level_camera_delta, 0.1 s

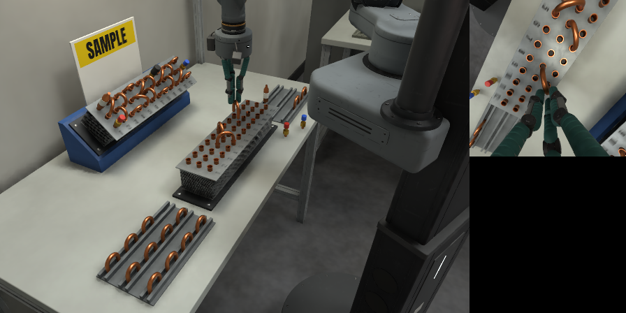R -3 520 992, 0 100 0, -67 0 -74, 11. Base. Camera 678, 0 60 80, 100 0 0

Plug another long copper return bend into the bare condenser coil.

R500502500500500500489 B500500500
